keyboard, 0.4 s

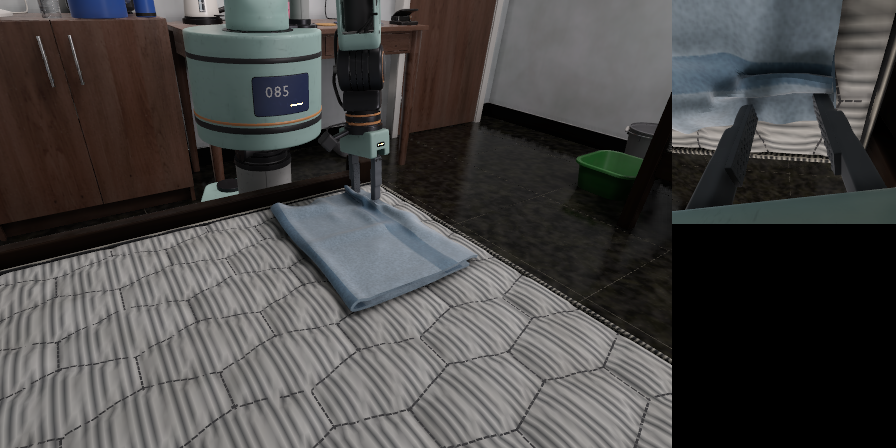R 64 346 718, 8 99 -10, -62 13 77, 46. Camera 914, 1 50 87, 100 -2 0

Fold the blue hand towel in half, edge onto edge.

> d2 w5 k3 q15 l3 x16
